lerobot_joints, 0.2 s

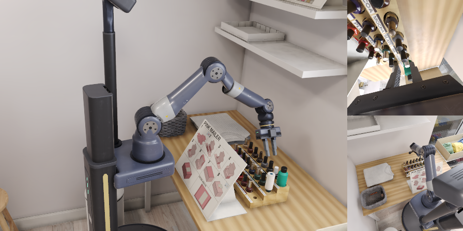R joints 14 55 65 -36 62 103, 587 -247 180, -7 -52 -85, 99 -14 0, 28. Torso joints 534. Base. Camera -482 -1271 1034, 42 80 -44, 89 -45 4
{"j1.pos": 13.6, "j2.pos": 54.8, "j3.pos": 64.9, "j4.pos": -36.2, "j5.pos": 62.1, "j6.pos": 102.6, "grip.pos": 25, "t1.pos": 534.3, "forward.pos": 0.0, "left.pos": 0.0, "turn_left.pos": 0.0}

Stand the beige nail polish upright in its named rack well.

{"j1.pos": 13.4, "j2.pos": 53.5, "j3.pos": 64.6, "j4.pos": -35.7, "j5.pos": 63.6, "j6.pos": 101.7, "grip.pos": 25, "t1.pos": 534.3, "forward.pos": 0.1, "left.pos": 0.0, "turn_left.pos": 0.0}
